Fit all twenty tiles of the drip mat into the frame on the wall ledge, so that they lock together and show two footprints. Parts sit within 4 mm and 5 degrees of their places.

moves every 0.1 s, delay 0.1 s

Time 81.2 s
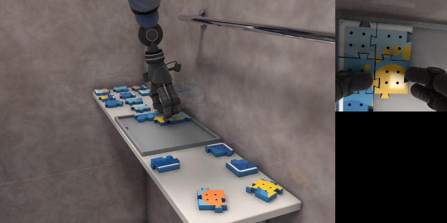C519 R498592507517599498539492408050t500463661i515530659m485541669e480463410

R495487513501506500500i500503502m500497495
R491488524501513499500t500501499
R486493537502519498500e498498539
R483498544503524498500e493489552
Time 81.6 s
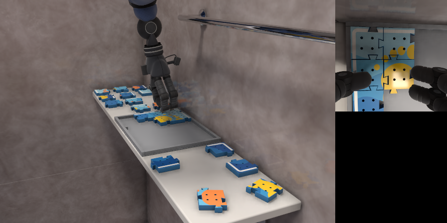C519 R496587512517599498531493405052t500461663i515536663m485537664e480461414

R482500546503525497500e491492555
R482498546503525497500e491499553
R482499545502525497500e487495555
R484499543502524497500e485495554
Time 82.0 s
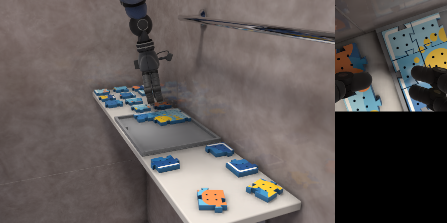C519 R489587531519598495495496400052t500462662i515537663m485537664e476458437

R485500538502520497500e487501546
R488501530501515498500e488501537
R492503517501509499500e491499525
R495505507501504499500e494498514
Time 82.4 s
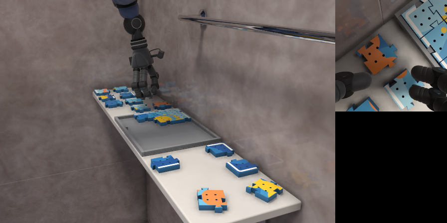C519 R484588547520598491465499406052t500462662i515537663m485537664e470456457

R498504501
hold
hold
hold
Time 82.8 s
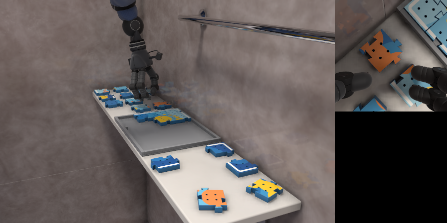C519 R483589549521597491462500408052t500462662i515537663m485537664e469455460

R498505501
R497511501
R497513500
R498509500
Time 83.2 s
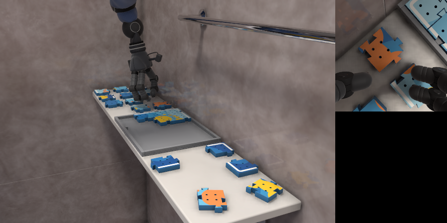C519 R482592549521597491462500408052t500462662i515537663m485537664e469457461

R499505500
R498502500
R497502499
R496502497
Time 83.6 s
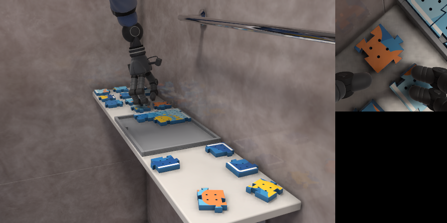C519 R482595549521597491462500408052t500462662i515537663m485536663e470459461

R493501495
R490501493m500503502
R490501493m500504503
R493500495m500505503
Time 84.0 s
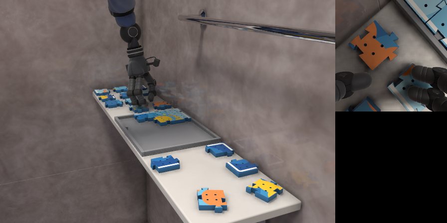C519 R480595547521597491462500408050t500462662i515537663m485534662e470458460

R496497497t500500501m500506504
R498493498
R499490499m500506503
R499487500m500501500
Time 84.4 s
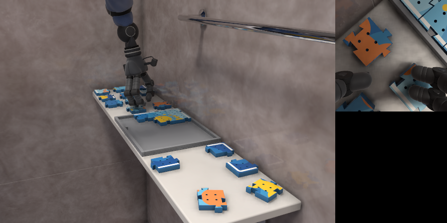C519 R478594545520597491462500408053t500462662i515537663m485538665e470457458

Rm500498499
Rm500497498
R499499500
hold
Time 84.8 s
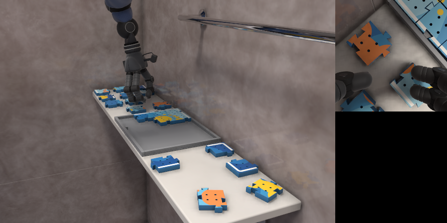C519 R478591545521597491462500408052t500462663i515537663m485538665e470456457

hold
hold
R498493500
R497488500500502501500e499494498
R495488498502510507500e505501488
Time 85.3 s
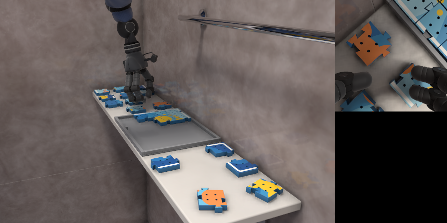C519 R478590545521597491462500408052t500462663i515537663m485537664e470455457

R494492495505520514500e514515473
R495498490508527518500e522528457
R496501488510530520500e525536444
R494502488513531519500e525542433
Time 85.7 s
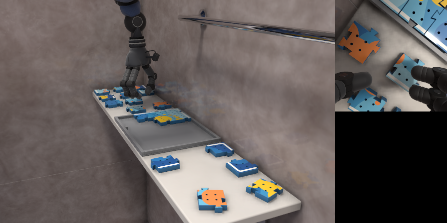C519 R476587543503600495440498420052t500462663i515537663m485537664e474459446

R491503489515530518500e522547425
R491503489514526515500e515542431
R493504491512521511500e509538441
R495505495509514507500
